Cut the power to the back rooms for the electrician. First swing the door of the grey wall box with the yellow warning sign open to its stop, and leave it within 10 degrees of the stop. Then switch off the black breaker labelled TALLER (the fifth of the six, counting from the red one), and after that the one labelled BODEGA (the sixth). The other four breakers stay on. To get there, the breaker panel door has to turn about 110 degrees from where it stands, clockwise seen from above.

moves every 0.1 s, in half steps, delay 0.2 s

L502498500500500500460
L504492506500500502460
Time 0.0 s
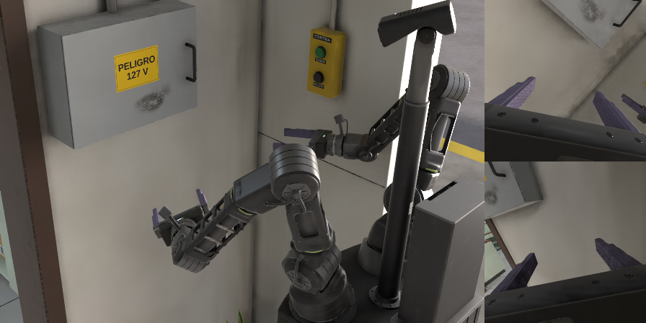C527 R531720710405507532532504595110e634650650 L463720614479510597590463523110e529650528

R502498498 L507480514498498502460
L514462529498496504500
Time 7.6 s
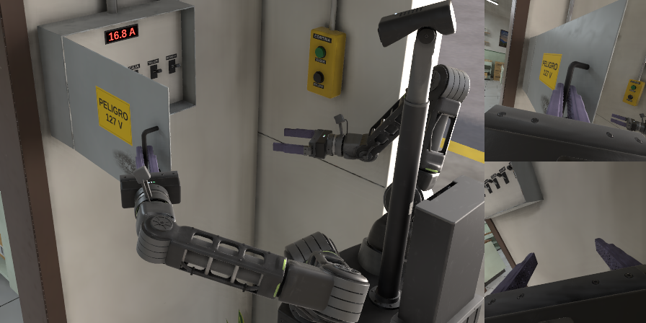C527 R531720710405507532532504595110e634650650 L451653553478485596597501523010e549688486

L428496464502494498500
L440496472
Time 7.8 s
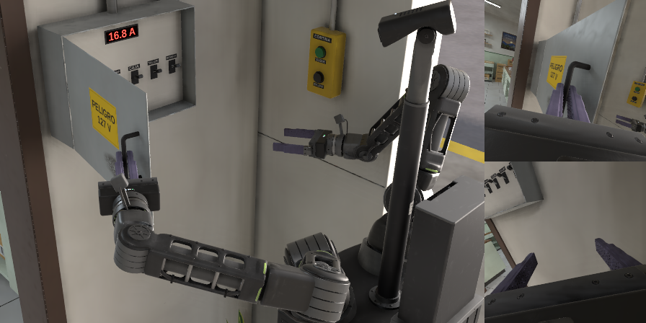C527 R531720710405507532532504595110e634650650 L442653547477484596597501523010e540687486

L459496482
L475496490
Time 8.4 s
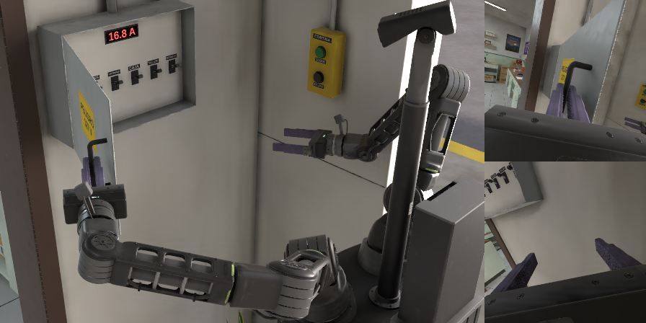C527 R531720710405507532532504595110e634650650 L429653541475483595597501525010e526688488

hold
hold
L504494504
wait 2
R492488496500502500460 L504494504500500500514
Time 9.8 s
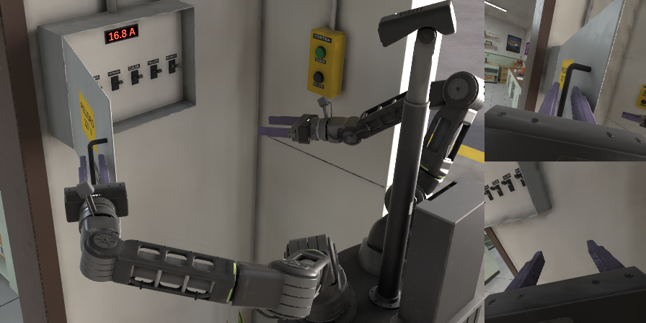C527 R517703701409514538539504592077e644651641 L429652542475483595597500526024e527687488

R475466485498504498460e480486467 L504502492
R475466485498504498460e469482452 L505502486500498500500e504510494
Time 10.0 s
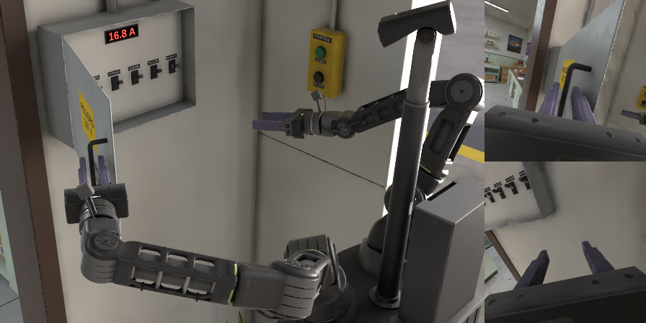C527 R513698698410516540541504591054e643650638 L429652541474483595597500526024e527687488

R473466482498504498460e463482444 L505502480500496500500e509518490
R471468478498504496500e463486446 L507502476500494500500e511520489
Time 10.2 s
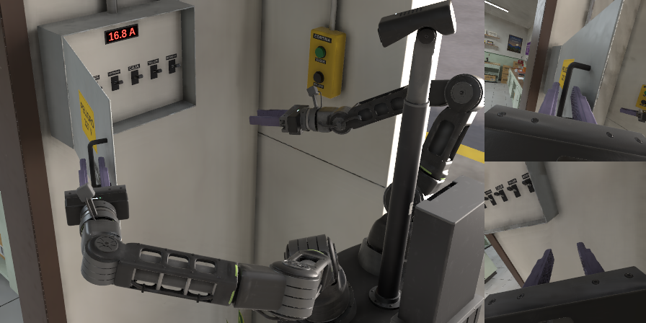C527 R511695696410517541542504591041e642650636 L430653540474483595597500526024e527688488

R471468480498502496500e465490450 L509500477e513514491
R465460478498504496500e461492448 L510502469500492500531
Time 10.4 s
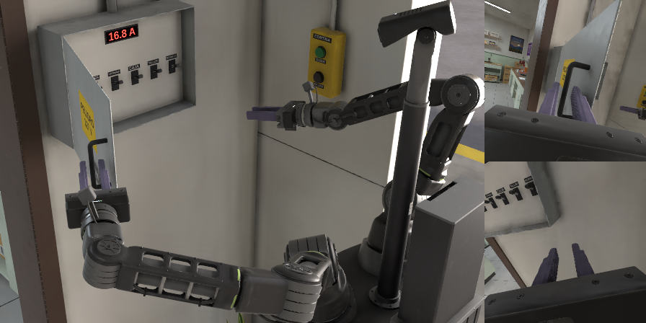C527 R507690694411518543544504590018e636647627 L430653537472483594596500528024e529691486

R452446471498506494500e451494441 L511502455500486502500
R440436462498508492500 L516502439502482502500
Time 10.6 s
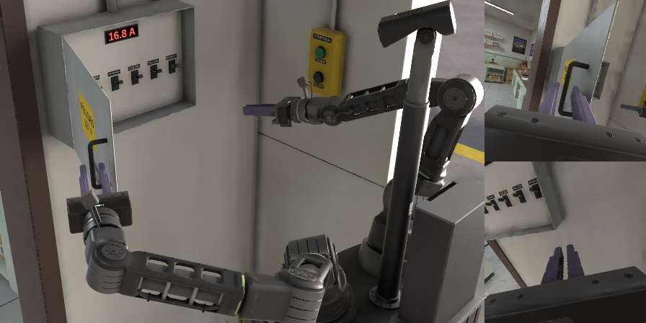C527 R503686692412520543545504589001e632646621 L431653534470483594595500530024e531691485

R434436460497508490500 L516498435502480500500
R432438462496508492500e443498477 L518492435500480500500
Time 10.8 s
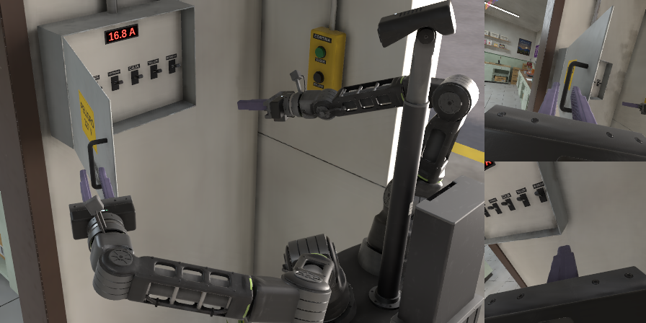C527 R499682689413522545547504588000e629646618 L432654529466482592594500535024e533692485

R430438468496508492500e440498496 L518488439500480500500
R426440472496510492500e437496516 L515488447502482500500
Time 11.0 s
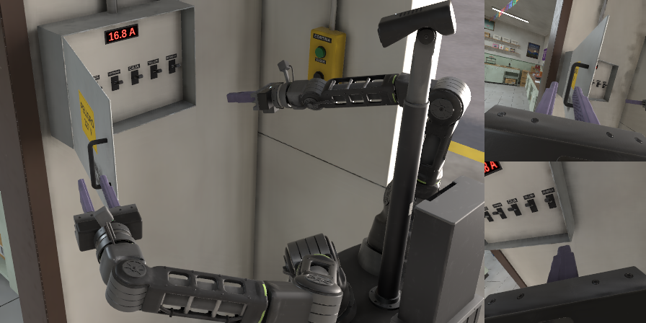C527 R491675684416526548550503587000e622645613 L433654521458481589591500542034e539692484

R421444475498510492500e428498530 L512490465502488502500
R421448483498508492500e420504531 L507492480500492502500
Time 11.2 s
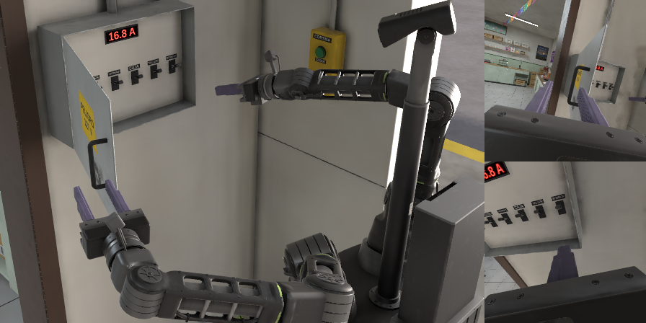C527 R483668681419529550553502585000e615645612 L435653514451482585587500549052e544691484

R424456492496508494500e414510525
R436470498496506496500
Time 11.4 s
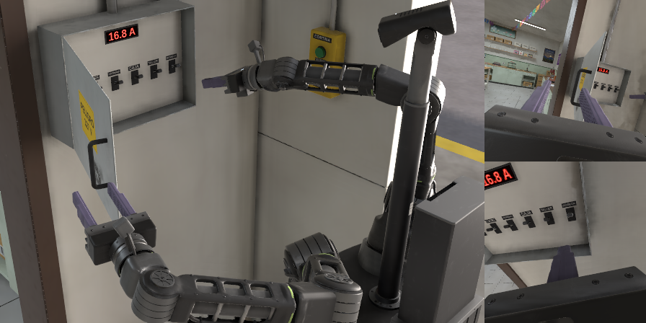C527 R472661677423534554558501582000e602645617 L437652509447480582584500554055e547691484

R454484503498502496500
R474490502500500498500
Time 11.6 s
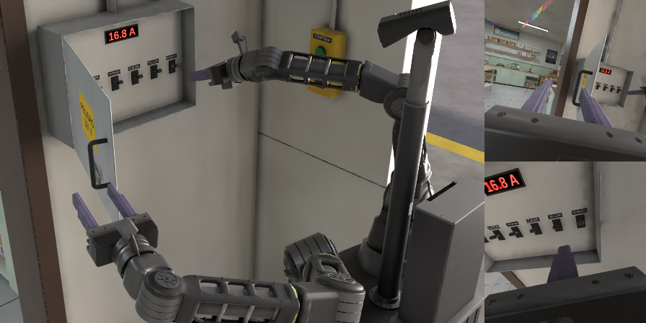C527 R464656676426537556560501580000e593647618 L437651508446481582583500555055e548691484

R490494501
hold
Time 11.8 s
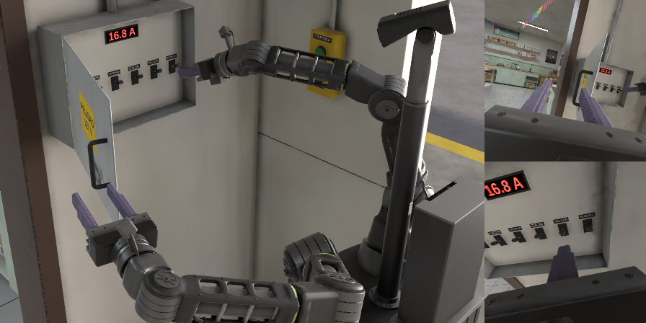C527 R460656676427538556561500579000e590648619 L436651508446481582583500555055e548691484

hold
hold
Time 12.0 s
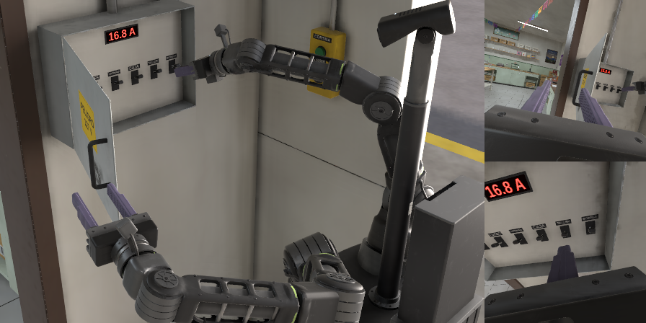C527 R458655677427538557561500579000e588648619 L437651509446481582583500555055e548691484

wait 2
R504498504 L500500502
hold
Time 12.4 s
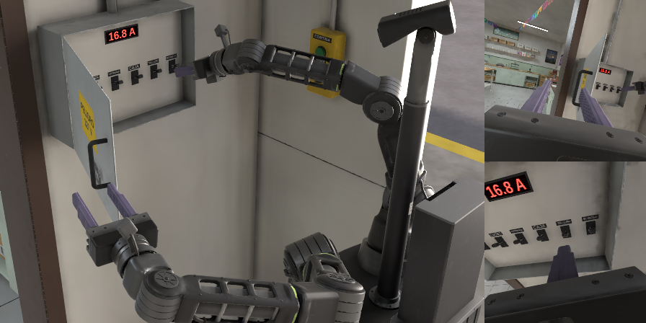C527 R458655676427538556561500579000e588648619 L437651509446481582583500555055e547691484

L502500502
R504500502
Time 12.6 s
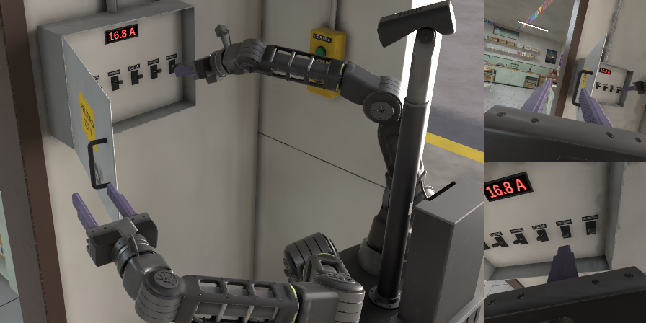C527 R458655677427538556561500579000e588648619 L436651509446481582583500555055e547691484

hold
R500498502
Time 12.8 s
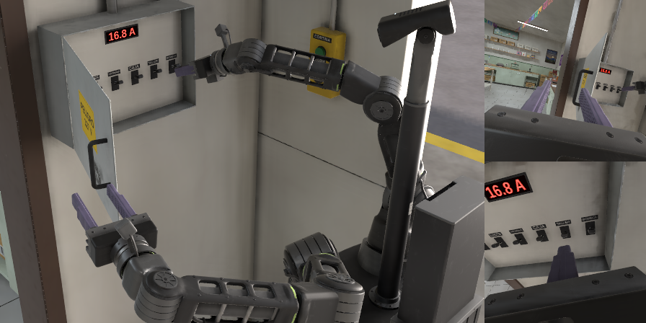C527 R458655677427538556561500579000e589648619 L436652509446481582583500555055e547691484

R491498510
R481496521
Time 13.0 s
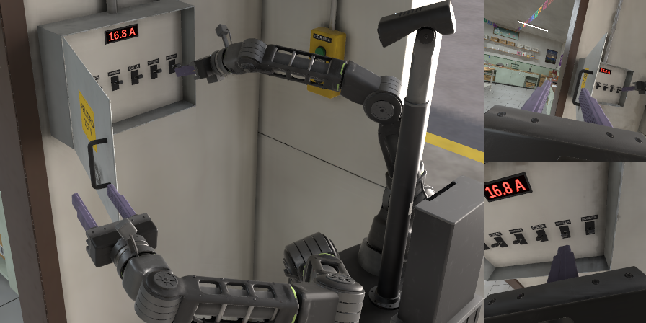C527 R459655677427538556561500579000e589648619 L436652509446481582583500555055e547691484

R468492530
R458490536
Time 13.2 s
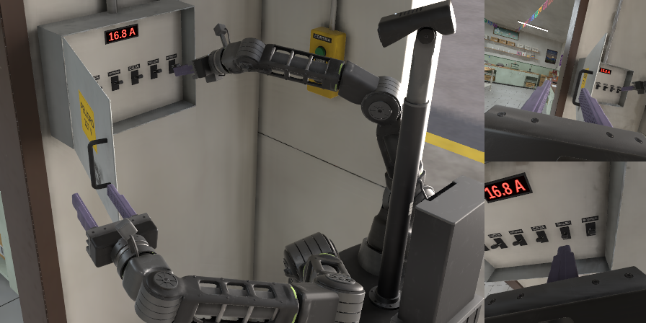C527 R457655678427538556561500579000e587649620 L437652508446481582583500555055e547691484

R454486539
R456486539
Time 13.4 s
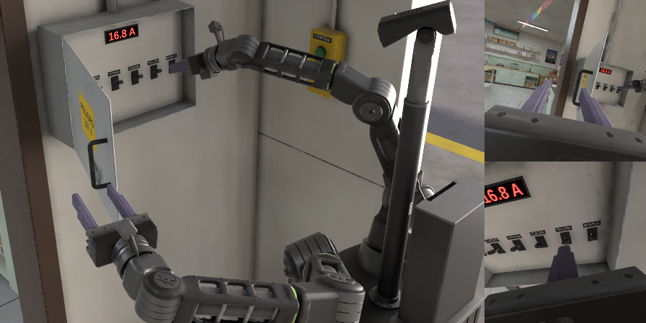C527 R453654681427538557561500579000e583650622 L437652509446481582583500555055e547691484

R466498530
R479514521
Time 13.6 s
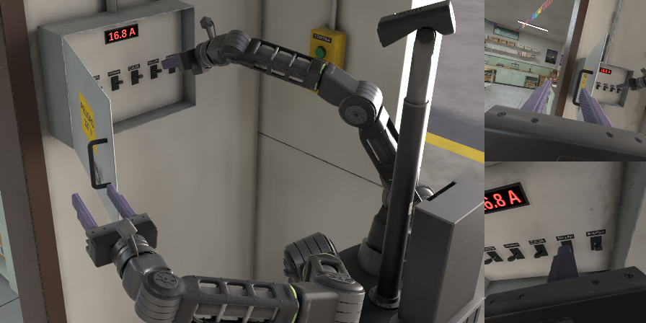C527 R447652686427538557561500579000e576654625 L436652509446481582583500555055e547691484

R491520510
R500524504
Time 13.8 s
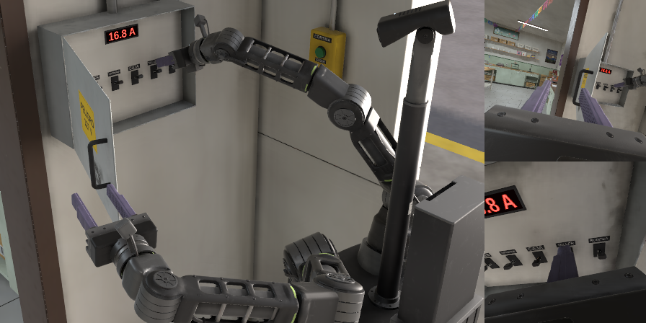C527 R444653689427539556561500579000e570657628 L436652509446481582583500555055e547691484

R502522500
R502520502
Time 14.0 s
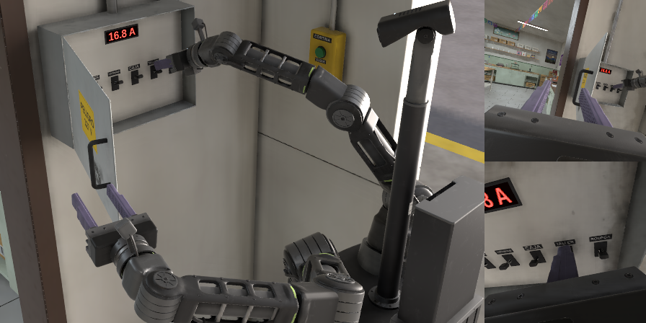C527 R443656689427538556561500579000e569658629 L436652509446481582583500555055e547691484

R502510500
R504502500
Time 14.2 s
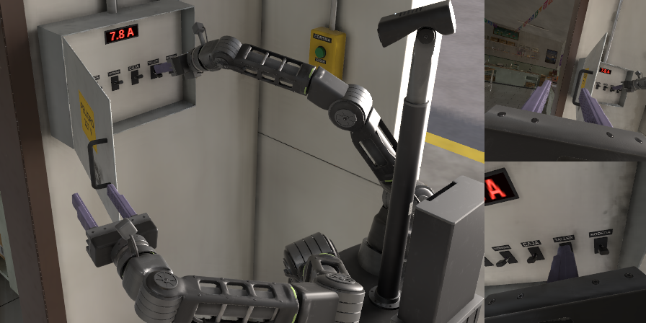C527 R443659689427538556561500579000e570657627 L436652509446481582583500555055e547691484

hold
hold
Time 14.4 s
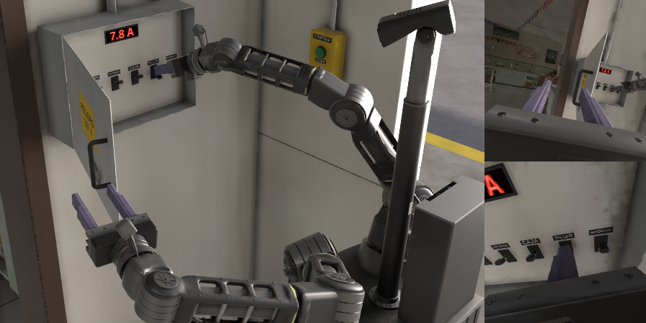C527 R443659689427538556561500579000e570657627 L436652509446481582583500555055e547691484

R508484508
R515466515
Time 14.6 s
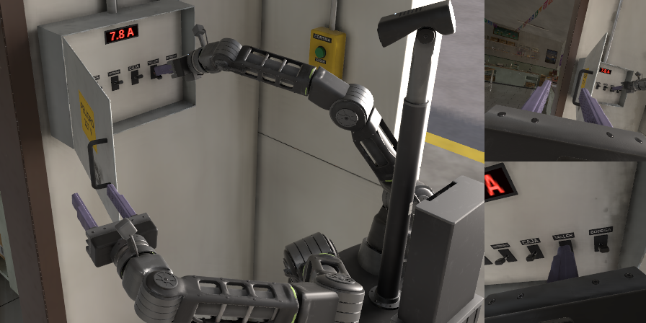C527 R443659689427538556561500579000e571657627 L436652509446481582583500555055e547691484

R527462526
R536468534
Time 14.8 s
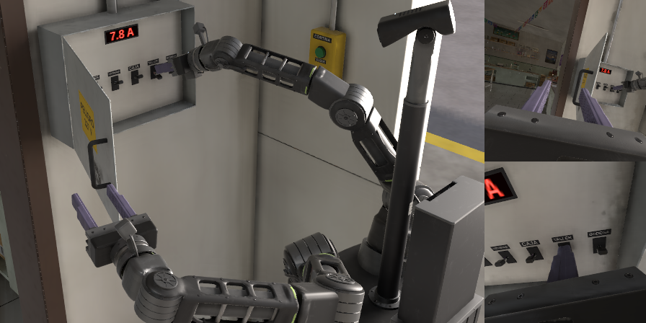C527 R444657690427538557561500579000e571657628 L436652509446481582583500555055e547691484

R542482543
R542498543
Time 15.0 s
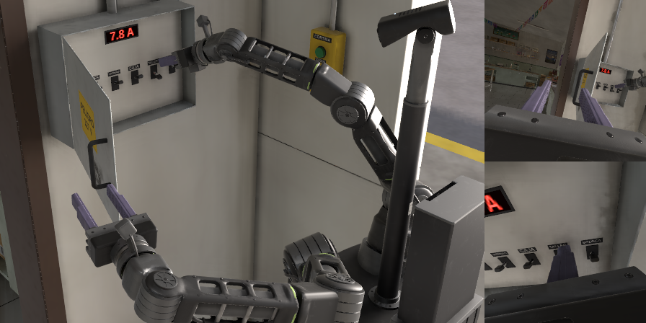C527 R447653693427538556561500579000e572656630 L436652509446481582583500555055e547691484

R530512530
R517520517
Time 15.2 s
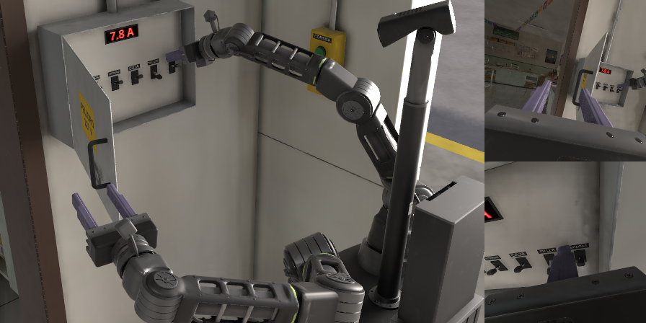C527 R451652698427538556561500579000e575654632 L436652509446481582583500555055e547691484

R508524506
R504522502
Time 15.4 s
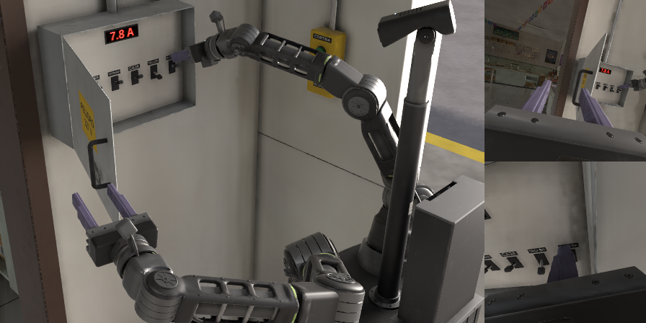C527 R454653701427538556561500579000e579652633 L437652509446481582583500555055e547691484

R504520502
R504518502
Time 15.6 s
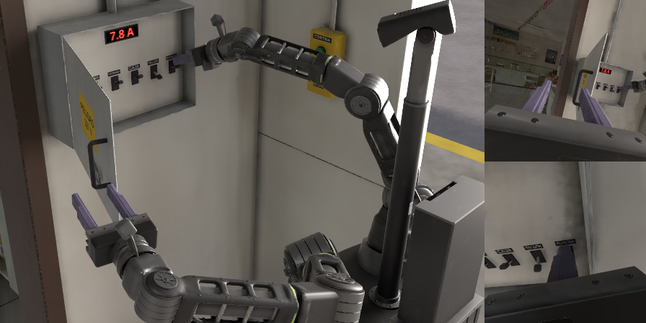C527 R454656701426538556561500579000e580651632 L436652509446481582583500555055e547691484

R502510502
L502498500
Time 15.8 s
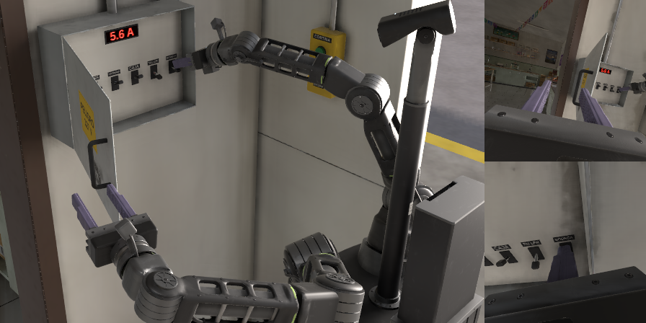C527 R454658701427538557561500579000e581651632 L436652509446481582583500555055e547691484

hold
hold
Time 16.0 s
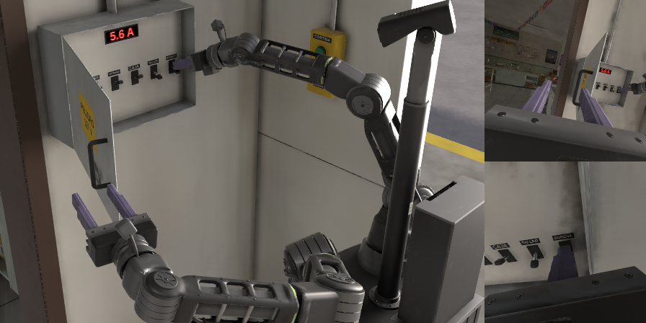C527 R454659701427538556561500579000e581651631 L436652508446481582583500555055e547691484

R515496491
R529488480
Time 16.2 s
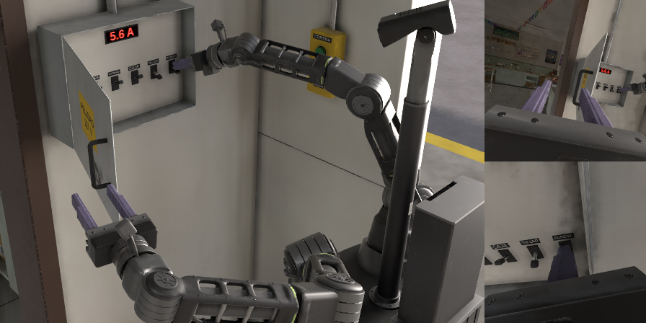C527 R454659701427538556561500579000e581651631 L436652508446481582583500555055e547691484

R550484465
R567490450500500500540
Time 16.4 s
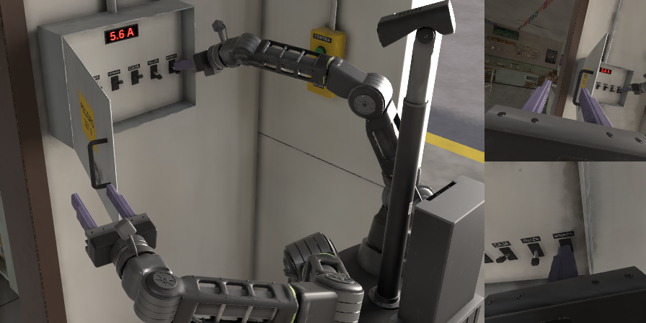C527 R456658700427538556561500579000e582651631 L436652509446481582583500555055e547691484

R577500444500502500540
R577510444500502500540
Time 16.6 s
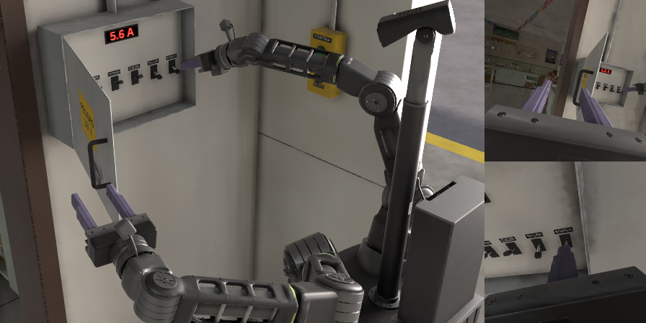C527 R464657693426537556561500580000e593646627 L436652509446481582583500555055e547691484

R573516448500500500540e587490493
R565518456498500498540
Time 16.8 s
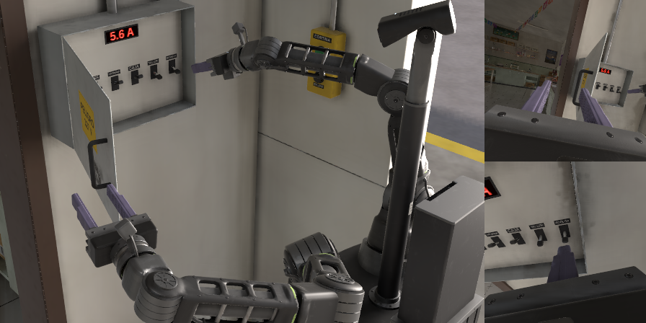C527 R471657688426537557561500579000e598645625 L436652508446481582583500555055e547691484

R548518467498502498539
R531512480
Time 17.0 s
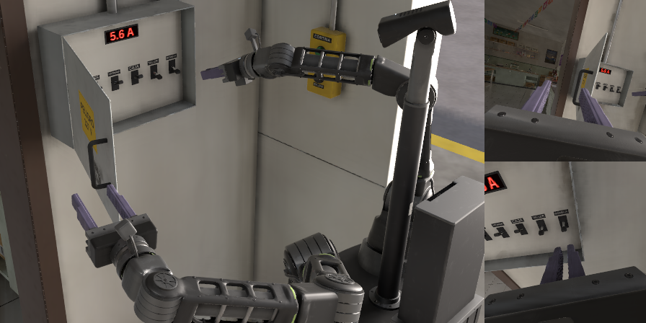C527 R478659682426537556560500580015e608644624 L436652508446481582583500555055e547691484

R517506491
hold
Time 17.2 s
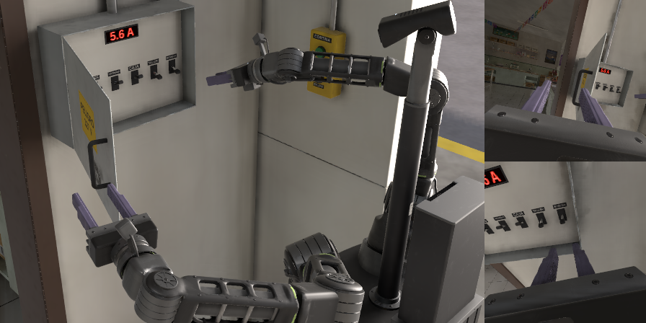C527 R483661679426537556561500579033e615644624 L437651508446481582583501555055e547691484

hold
hold
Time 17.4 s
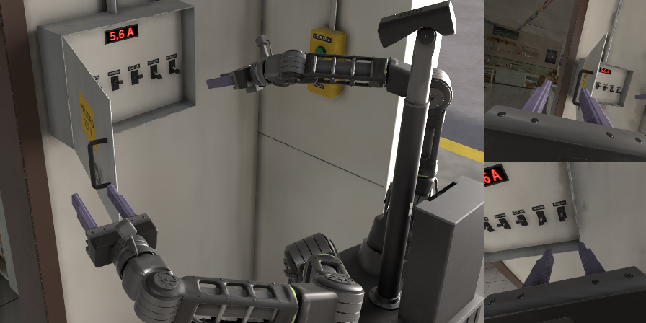C527 R484662678427538557561500579050e617644624 L436652508446481582583500555055e547691484

hold
hold
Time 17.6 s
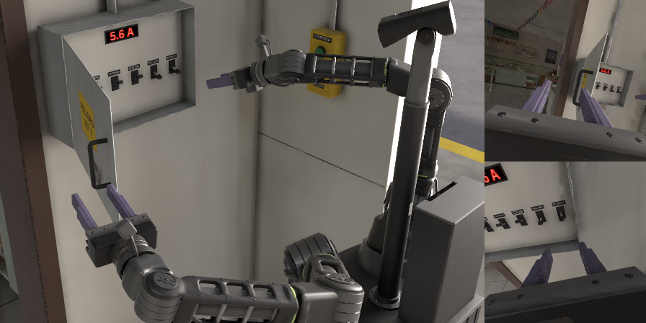C527 R484662678427538557561500579050e617644624 L436652508446481582583500555055e547691484

hold
hold
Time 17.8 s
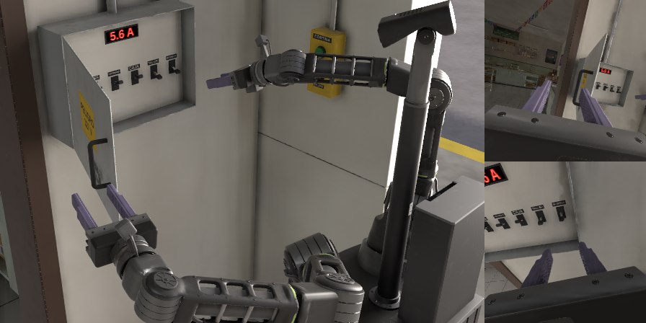C527 R484662678427538557561500579050e617644624 L436652508446481582583500555055e547691484

hold
hold
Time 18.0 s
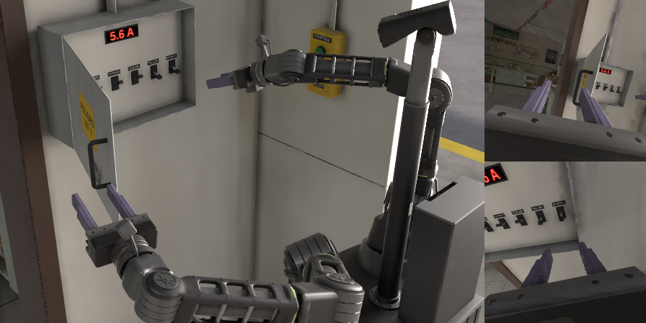C527 R484662678427538557561500579050e617644624 L436652508446481582583500555055e547691484

hold
hold
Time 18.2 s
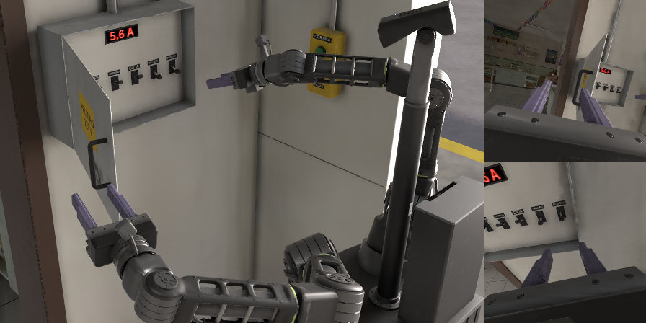C527 R484661678427538557561500579050e617644624 L436652508446481582583500555055e547691484

done
